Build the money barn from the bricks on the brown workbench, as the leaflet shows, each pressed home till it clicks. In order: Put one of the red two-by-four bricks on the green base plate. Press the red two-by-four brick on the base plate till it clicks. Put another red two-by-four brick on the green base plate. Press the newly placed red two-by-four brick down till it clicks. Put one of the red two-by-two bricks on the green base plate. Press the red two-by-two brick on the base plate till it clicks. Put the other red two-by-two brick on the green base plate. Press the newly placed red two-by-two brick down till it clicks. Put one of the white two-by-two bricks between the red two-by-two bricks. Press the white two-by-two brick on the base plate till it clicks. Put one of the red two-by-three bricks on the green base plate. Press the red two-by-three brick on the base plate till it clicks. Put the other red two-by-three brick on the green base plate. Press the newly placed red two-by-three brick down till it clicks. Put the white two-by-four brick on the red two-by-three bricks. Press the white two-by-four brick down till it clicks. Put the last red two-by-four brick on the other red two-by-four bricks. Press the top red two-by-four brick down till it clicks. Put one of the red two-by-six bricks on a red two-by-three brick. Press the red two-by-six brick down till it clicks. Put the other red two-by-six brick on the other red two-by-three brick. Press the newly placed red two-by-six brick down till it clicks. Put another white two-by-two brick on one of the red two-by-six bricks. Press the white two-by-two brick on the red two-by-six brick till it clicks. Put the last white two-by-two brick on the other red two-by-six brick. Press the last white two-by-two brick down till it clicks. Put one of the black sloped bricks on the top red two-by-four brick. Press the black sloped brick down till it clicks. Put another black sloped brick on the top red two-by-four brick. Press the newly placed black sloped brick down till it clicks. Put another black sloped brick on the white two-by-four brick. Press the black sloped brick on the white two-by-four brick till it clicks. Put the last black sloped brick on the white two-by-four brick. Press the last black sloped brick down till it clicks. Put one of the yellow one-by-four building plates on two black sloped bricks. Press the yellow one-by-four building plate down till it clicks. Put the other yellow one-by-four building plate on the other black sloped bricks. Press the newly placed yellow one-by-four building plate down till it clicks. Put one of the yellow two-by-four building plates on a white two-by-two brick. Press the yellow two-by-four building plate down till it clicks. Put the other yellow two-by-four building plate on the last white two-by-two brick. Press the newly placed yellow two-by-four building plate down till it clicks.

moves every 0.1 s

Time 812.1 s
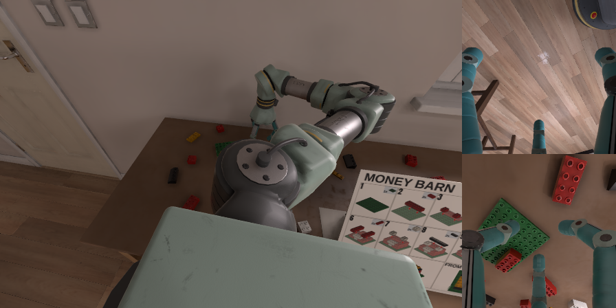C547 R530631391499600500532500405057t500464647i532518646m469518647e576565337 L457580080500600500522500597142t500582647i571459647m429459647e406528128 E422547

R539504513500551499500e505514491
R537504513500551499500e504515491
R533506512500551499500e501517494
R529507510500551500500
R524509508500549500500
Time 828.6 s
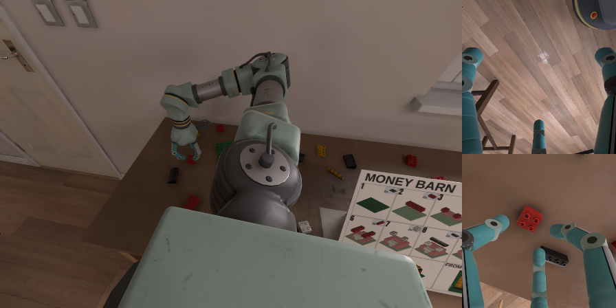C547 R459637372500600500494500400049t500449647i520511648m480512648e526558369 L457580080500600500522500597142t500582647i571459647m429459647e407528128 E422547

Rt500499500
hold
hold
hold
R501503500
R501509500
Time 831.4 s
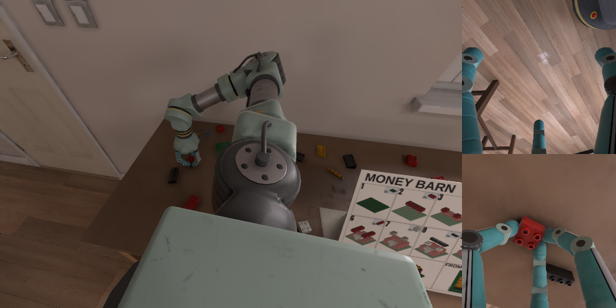C547 R459648372500600500494500400024t500464646i510507647m490507647e522558370 L457580080500600500522500597142t500582647i571459647m429459647e407528128 E422547

R500486500
R501474500
R507465503500503500500
R515466507500508500500
R524473511500519500500
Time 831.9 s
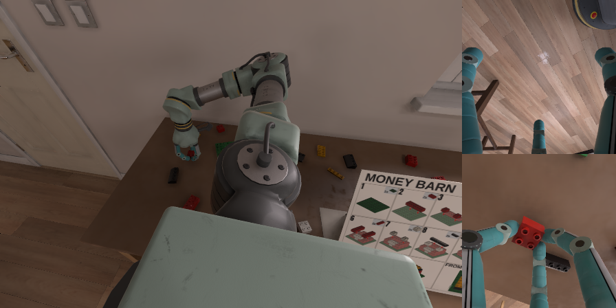C547 R460639372500600500491500400024t500463646i510506647m490506647e528558369 L457580080500600500522500597142t500582647i571459647m429459647e407528128 E422547

R531481516500530500500
R535489518500540500500
R537493519500546500500
R537497519500548500500e531510487
R536499518500549500500
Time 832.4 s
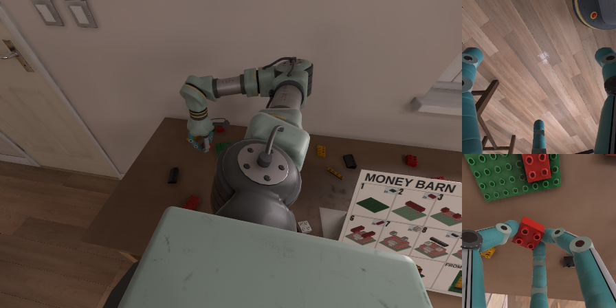C547 R474634379500600500441500419024t500463646i510506647m490506647e541560364 L457580080500600500522500597142t500582647i571459647m429459647e407528128 E422547

R533501517500549500500
R530503515500549500500
R526505513500544500500
R522507510500536500500e512511492
R516510507500524500500
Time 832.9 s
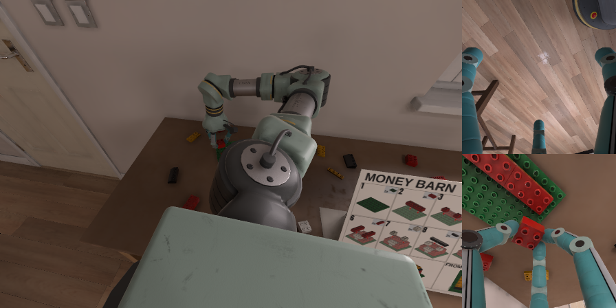C547 R486635386500600500404500472024t500463646i510506647m490506647e550564360 L457580080500600500522500597142t500582647i571459647m429459647e407528128 E422547

R509512504500513500500
R505510501
hold
hold
hold
R501498500500501500500
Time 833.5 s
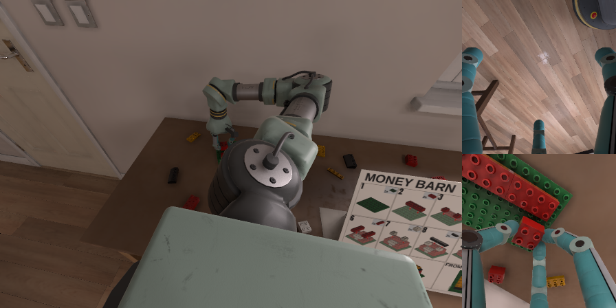C547 R488639387500600500401500483024t500463646i510506647m490506647e551566359 L457580080500600500522500597142t500582647i571459647m429459647e407528128 E422547

hold
R500499500499500501500
R500500498498500503500
R500504498497499504500
R501509498498500503500
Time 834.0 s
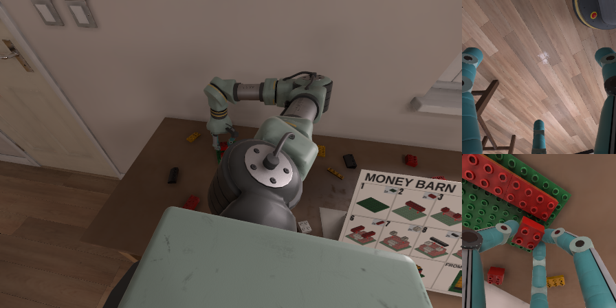C547 R488639386498600498401498484024t500463646i510506647m490506647e552567358 L457580080500600500522500597142t500582647i571459647m429459647e407528128 E422547

R500512499
R501511498
R500508498
R501504498
R501503498
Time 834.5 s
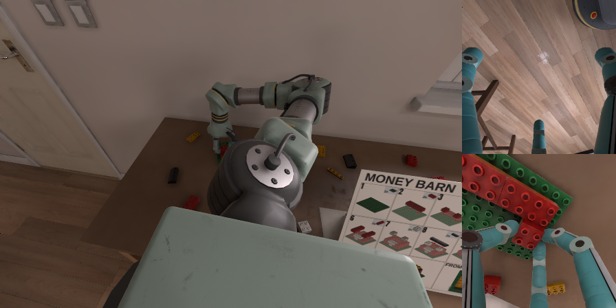C547 R488644386497600497401496484024t500463646i510506647m490506647e552568358 L457580080500600500522500597142t500582647i571459647m429459647e407528128 E422547

R501502499
R501502499
R501501499
hold
R501499500
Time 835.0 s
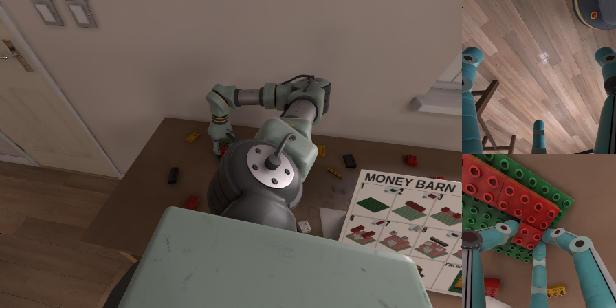C547 R488645386497600497401496484024t500463646i510506647m490506647e551568358 L457580080500600500522500597142t500582647i571459647m429459647e407528128 E422547

hold
R500499500
hold
hold
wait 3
Rt500489500i507504500m493504500
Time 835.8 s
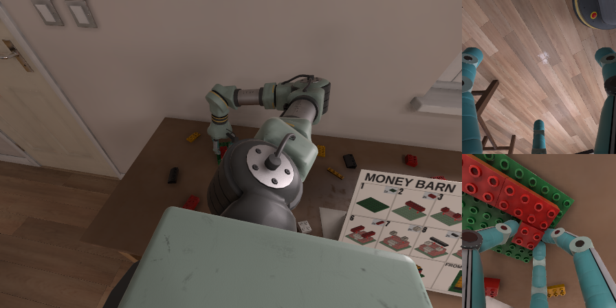C547 R488645386497600497401496484024t500463646i510506647m490506647e551568358 L457580080500600500522500597142t500582647i571459647m429459647e407528128 E422547

Rt500482499
Rt500481499i506504499m494504499
Rt500490499i507504499m493504499
Rt500503501i508504500m492504500
Rt500507501
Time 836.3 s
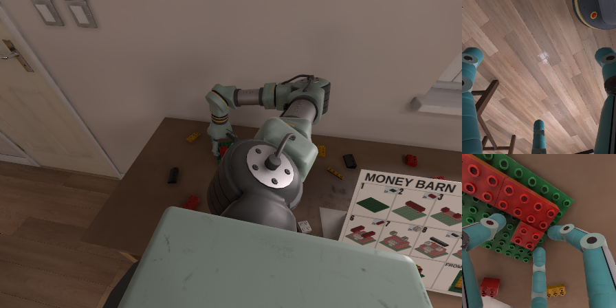C547 R488645386497600497401496484050t500448646i520512646m480512646e551568358 L457580080500600500522500597142t500582647i571459647m429459647e407528128 E422547

Rt500507501m496502501
hold
hold
hold
R501493499
R502488500
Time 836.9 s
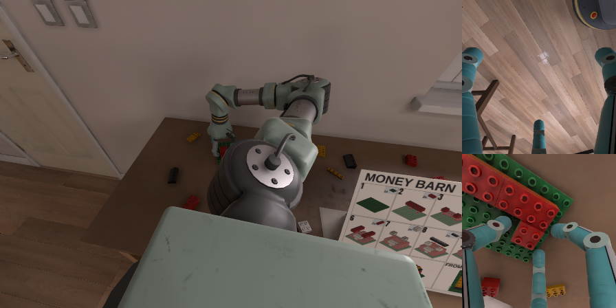C547 R488644386497600497401496484051t500453647i523513647m477513647e551568358 L457580080500600500522500597142t500582647i571459647m429459647e407528128 E422547

R504484500501500498500
R506484500503500497500
R510487501503500497500
R512490502502500498500
R512494502
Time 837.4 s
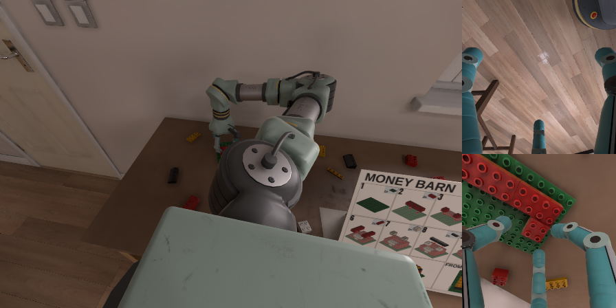C547 R491639386500600500401500484051t500453647i523513647m477513647e553566357 L457580080500600500522500597142t500582647i571459647m429459647e407528128 E422547

R507497501e503501498
Re501503499
hold
hold
hold
Rt500515501i494496501m506496501
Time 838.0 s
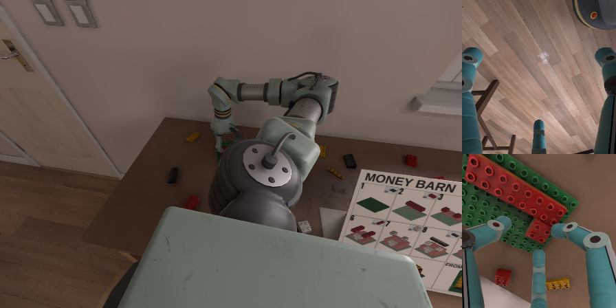C547 R492639387500600500401500484051t500453647i523513647m477513647e554566357 L457580080500600500522500597142t500582647i571459647m429459647e407528128 E422547

Rt500508504
Rt500508504i494496501m507496501
Rt500510502i492496500m508496500
Rt500515500i491495499m509495499
Rt500516499i490495498m509495498
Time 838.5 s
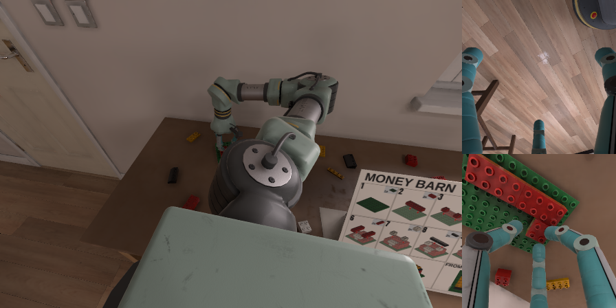C547 R492639387500600500401500484024t500470650i513508648m487508648e554566357 L457580080500600500522500597142t500582647i571459647m429459647e407528128 E422547

Rt500516497i492495497m508496497
Rt500517496i495497498m505497498
Rt500514496
hold
hold
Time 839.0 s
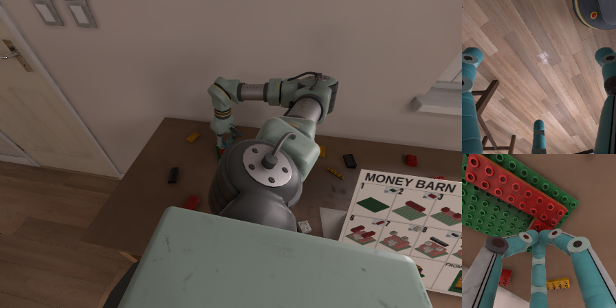C547 R492639387500600500401500484000t500491646i507504646m493504646e554566357 L457580080500600500522500597142t500582647i571459647m429459647e407528128 E422547

hold
R500503499
R500507500
R500512500
R501513500
R501512499t500503499
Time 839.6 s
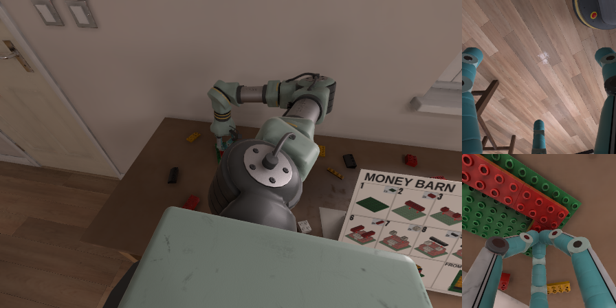C547 R492642387500600500401500484000t500493646i507504646m493504646e553567358 L457580080500600500522500597142t500582647i571459647m429459647e407528128 E422547

R501512499t500504499
R501512500t500505499
Ri498498499
R501507500t500506500i497497499m503497499
R501502500m504496499
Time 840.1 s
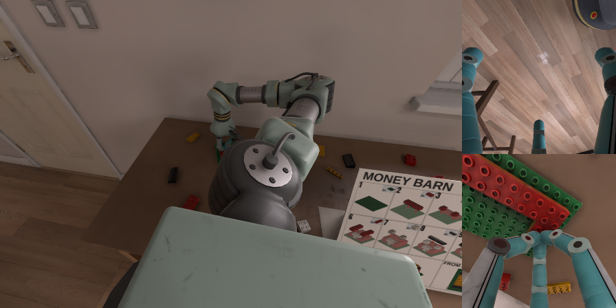C547 R491642388500600501401500484000t500494646i507505646m493505646e552567359 L457581081500600500522500598142t500582647i571459647m429459647e406528129 E422547

Ri498498499m503497499
R501502499t500504499m502498499
R501503499t500503497i498498498
Rt500502496
Rt500501496
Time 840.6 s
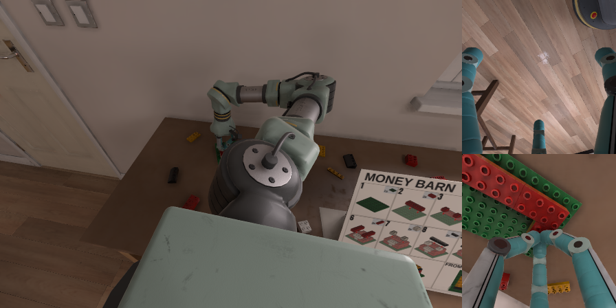C547 R492641387500600500401500483000t500493646i507505646m494505646e553566358 L457580080500600500522500597142t500582647i571459647m429459647e407528128 E422547

Rt500501498m501498499
R501495501t500490501i508504500m491504500
R501485504t500484501i515508501m481510500
R497476517500498500500t500477501i520512501m477513500
R492473536500495500500m484509501e481491512
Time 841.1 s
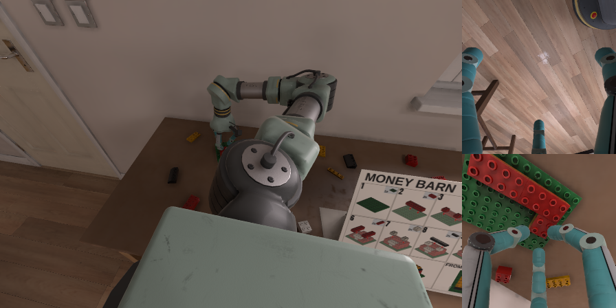C547 R491637390500600500402500483036t500474646i521512647m476513646e553565357 L457580080500600500522500597142t500582647i571459647m429459647e407528128 E422547

R487478554500491500500
R484486566500488500500i504502500m498501500
R484494568500486500500
R485500564500486500500
R488506553501487500500
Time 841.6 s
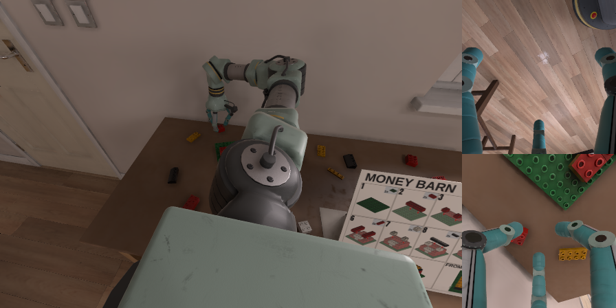C547 R485633415500600499406499466048t500468646i528516647m472516646e536560366 L457580080500600500522500597142t500582647i571459647m429459647e407528128 E422547

R491510539501490500500
R495510525502494500500
R498506512
R500502504
hold
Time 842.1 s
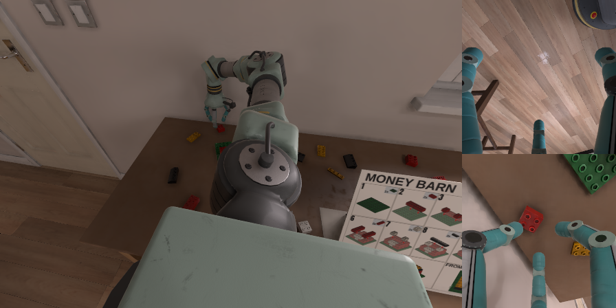C547 R483637424500600500409500459048t500468646i528516647m472516646e523557370 L457580080500600500522500597142t500582647i571459647m429459647e407528127 E422547

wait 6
R500497499
hold
hold
hold
Rt500487500i492495500m508496501
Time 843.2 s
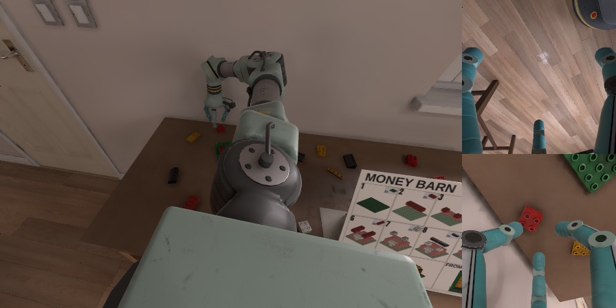C547 R483637424500600500409500459048t500468646i528516647m472516646e524557370 L457580080500600500522500597142t500582647i571459647m429459647e407528128 E422547

Rt500481501i493496501m507497502
R501499499t500482500i493496501m507496501
Ri492495500m509495499
Rm507496499
hold
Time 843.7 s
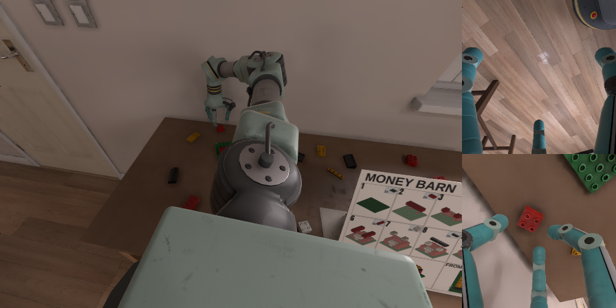C547 R483637424500600500409500459045t500448647i517510647m483510647e524557370 L457580080500600500522500597142t500582647i571459647m429459647e407528128 E422547

hold
hold
hold
R501503498
R501509498
R501517498
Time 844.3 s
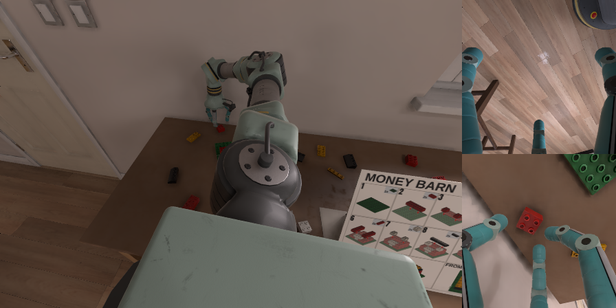C547 R483639424500600500409500459042t500448646i515508647m485509647e523558370 L457580080500600500522500597142t500582647i571459647m429459647e407528128 E422547

R501522499
R501523499
R501520499
R501512499
hold
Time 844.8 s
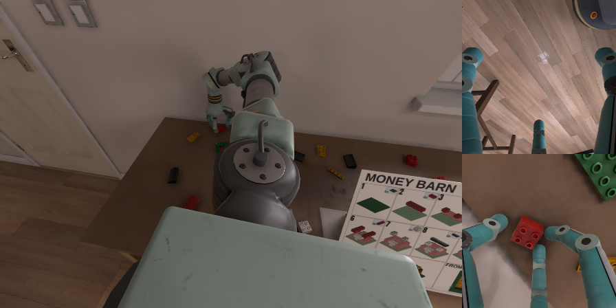C547 R483647424500600500409500459042t500448646i515508647m485509647e519558371 L457580080500600500522500597142t500582647i571459647m429459647e407528127 E422547

hold
hold
Rt500511500i495497500m505497500
Rt500516500
hold
Rt500508500
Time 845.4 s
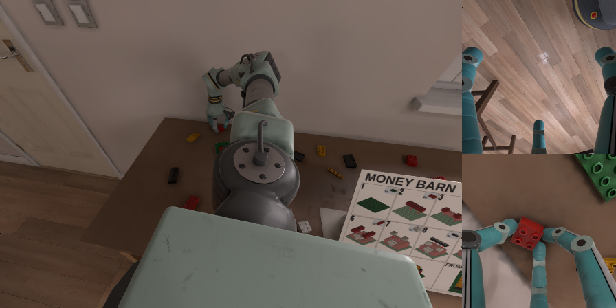C547 R483647424500600500409500459027t500461647i511507647m489507647e519558371 L457580080500600500522500597142t500582647i571459647m429459647e407528127 E422547

Rt500505500
Rt500507499i498499498m502498499
Rt500509499i497498497m502497498
Rt500510498i497497497m503496498
Rt500510498i497495497m503494497
Rt500510497i497493498m503493497
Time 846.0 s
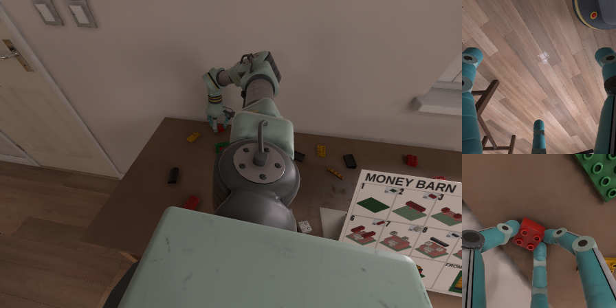C547 R483647424500600500409500459025t500464647i510508646m489507647e519558371 L457580080500600500522500597142t500582647i571459647m429459647e407528128 E422547

hold
hold
R501486499
R501473499500499500500
R504464496500496500500
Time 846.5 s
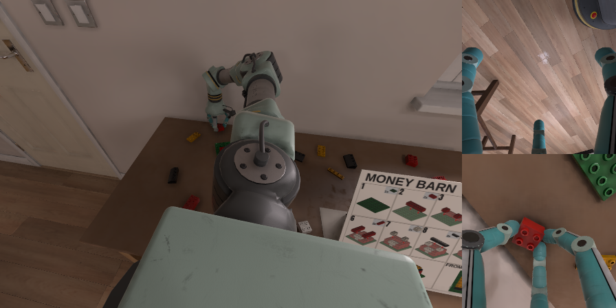C547 R483644424500600500409500459025t500464647i510507647m490507647e521558370 L457580080500600500522500597142t500582647i571459647m429459647e407528127 E422547

R508466493500491500500
R514473487500480500500
R518480484500469500500
R522486481500458500500
R524490480500452500500
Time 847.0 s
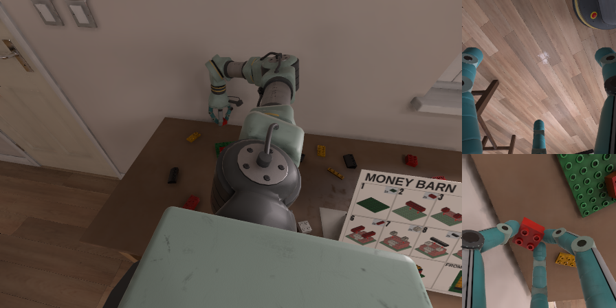C547 R488634419500600500425500433025t500464647i510507647m490507647e533558367 L457580080500600500522500597142t500582647i571459647m429459647e407528128 E422547

R525492479500450500500
R524494478500449500500
R524495478500449500500
R524496478500449500500
R525497478499449500500
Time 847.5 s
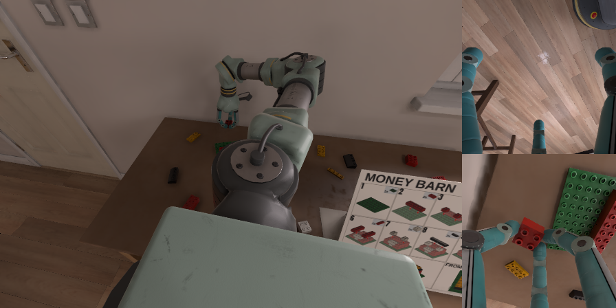C547 R498632410500600500489500401025t500464647i510507647m490507647e547556362 L457580080500600500522500597142t500582647i571459647m429459647e407528128 E422547

R525498478499449500500
R525499478499449500500e526492485
R525500479500449500500e525492484
R524501479500449500500e524493484
R524501480500449500500e521490485
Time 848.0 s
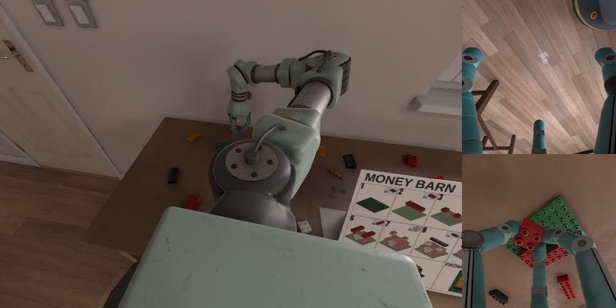C547 R508632402500600500558500419025t500464647i510507647m490507647e557553356 L457580080500600500522500597142t500582647i571459647m429459647e407528128 E422547

R522502481500449500500e519491486
R521503482500449500500e518490486
R518504484500449500500e513490489
R517506485500450500500e512492490
R514507488499455500500
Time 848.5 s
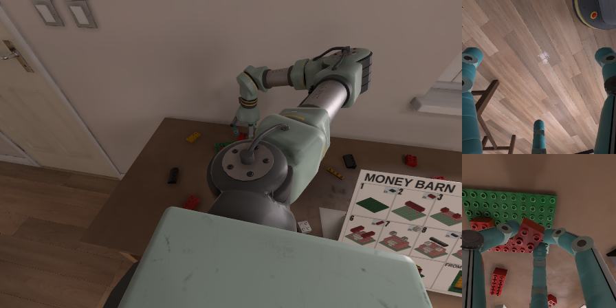C547 R516634395500600500598500478025t500464647i510507647m490507647e564548350 L457580080500600500522500597142t500582647i571459647m429459647e406528128 E422547

R511507490499462501500
R507511494500474501500
R505512496500485500500
R503509498
R501504499500498500500
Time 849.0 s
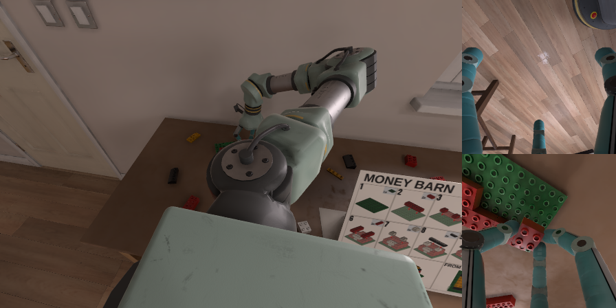C547 R519639392500600500599500515025t500464647i510507647m490507647e565548349 L457581080500600500522500598142t500582647i571459647m429459647e406528128 E422547

hold
hold
R501499499
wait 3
R501499500
hold
hold
R499500500
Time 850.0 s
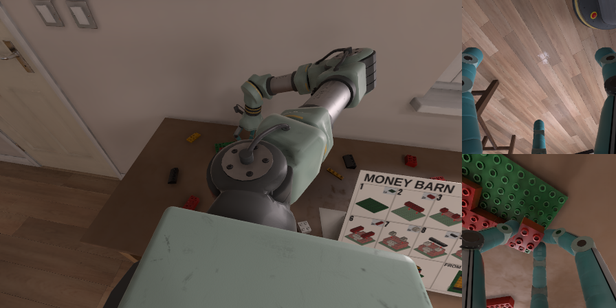C547 R519640392500600500599500516025t500464647i510507647m490507647e565549349 L457581080500600500522500597142t500582647i571459647m429459647e406528128 E422547

R498502501
R498508501
R500513500
R501513499
R501510498
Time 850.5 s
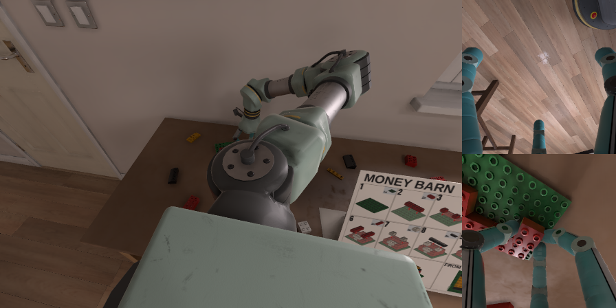C547 R518644392500600500599500516025t500464647i510507647m490507647e564550351 L457581080500600500522500597142t500582647i571459647m429459647e406528128 E422547

R501505498
R501503498
R501502499
R500502499
hold
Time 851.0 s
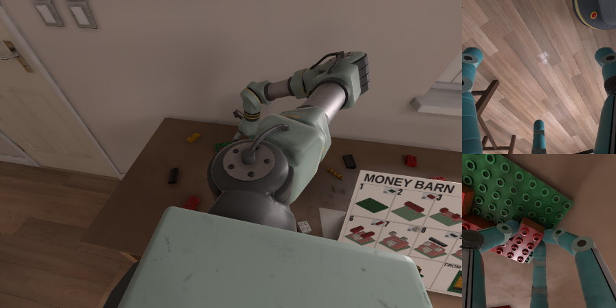C547 R518646392500600500599500516025t500464647i510507647m490507646e563551351 L457581080500600500522500597142t500582647i571459647m429459647e406528128 E422547

R501501499
Re500504500
R502500500
R501499500
R500499500
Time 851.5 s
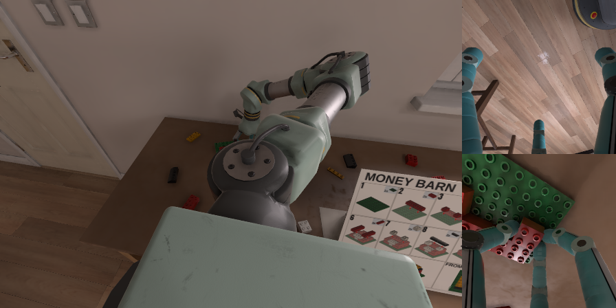C547 R519645392500600500599500516024t500464647i510507647m490507646e564551351 L457580080500600500522500597142t500582647i571459647m429459647e407528128 E422547

hold
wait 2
Rt500483499i506504499m494504499
R501499499t500481499
Rt500480499i506504499m494504499
Rt500493500i508504500m492504500
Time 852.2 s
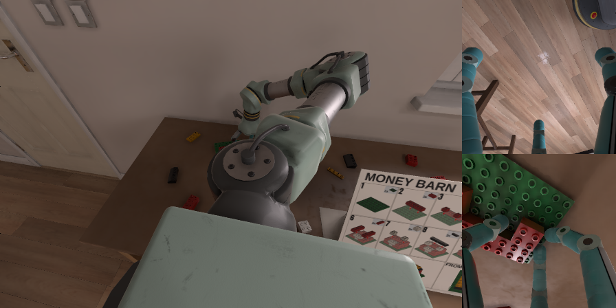C547 R518645392500600500599500516043t500447646i515510645m485510645e564551351 L457580080500600500522500597142t500582647i571459647m429459647e407528128 E422547

Rt500504500i508504501m492504501
R501499500t500508501
Rm496501501
Rt500504501i502500501
Rt500502500
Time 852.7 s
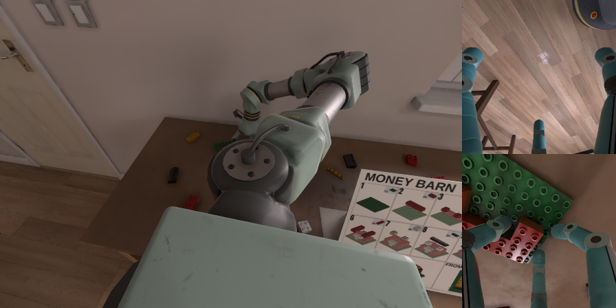C547 R518645392500600500599500516051t500453647i523513647m477513646e563551351 L457580080500600500522500597142t500582647i571459647m429459647e407528128 E422547

hold
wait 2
R501493499
R500488499
R499484499
R497484498
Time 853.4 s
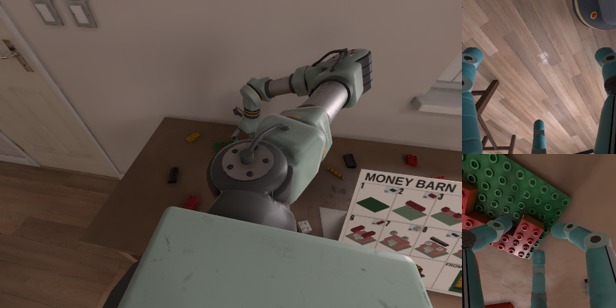C547 R518642392500600500599500516050t500453647i523513647m477513646e564550350 L457580080500600500522500597142t500582647i571459647m429459647e407528128 E422547

R494487497
R492490496
R493494497
hold
hold
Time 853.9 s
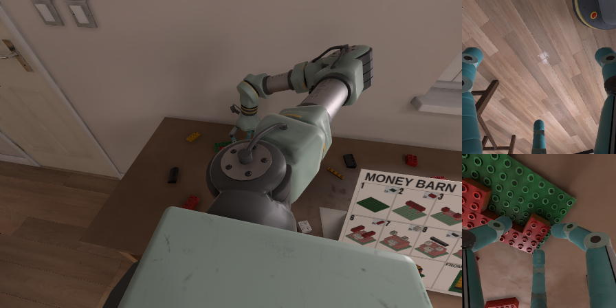C547 R515639391500600500599500516050t500453647i523513647m477513646e564548351 L457580080500600500522500597142t500582647i571459647m429459647e407528128 E422547

hold
hold
Rt500515500i493496501m507497501
Rt500508504
Rt500508504m507496501
Rt500509503i492495500m507496501
